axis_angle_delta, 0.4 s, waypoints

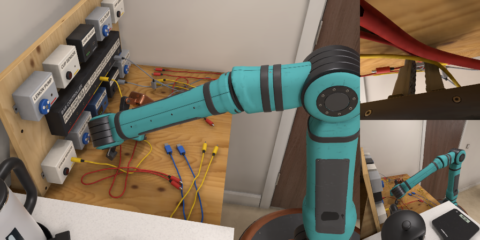R 537 -401 16, -42 -68 -60, 85 -52 0, 14. Camera 555 428 738, -13 -75 -65, -98 18 -1

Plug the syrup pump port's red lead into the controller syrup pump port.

position: -0.1 0.1 1.2; gripper: 0.0
